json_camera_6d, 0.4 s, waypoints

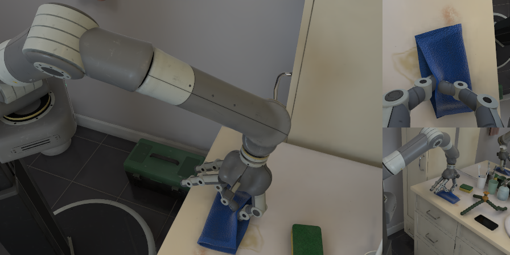R 101 191 943, -16 73 67, -81 -49 33, 0, tips 0 -25 177, 30 126 155, 0 -4 163, -30 126 155. Camera 1775, -5 -69 -72
{"arm": {"position": [0.101, 0.191, 0.943], "rotation": [-0.569, 0.482, -0.666, -0.806, -0.489, 0.334], "gripper": 0.000, "thumb": [0.000, -0.025, 0.177], "index": [0.030, 0.126, 0.155], "middle": [0.000, -0.004, 0.163], "ring": [-0.030, 0.126, 0.155]}}

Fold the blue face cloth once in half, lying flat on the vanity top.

{"arm": {"position": [0.102, 0.183, 0.935], "rotation": [-0.569, 0.481, -0.667, -0.806, -0.486, 0.337], "gripper": 0.073, "thumb": [0.000, -0.060, 0.176], "index": [0.030, 0.063, 0.179], "middle": [0.000, 0.067, 0.177], "ring": [-0.030, 0.063, 0.179]}}
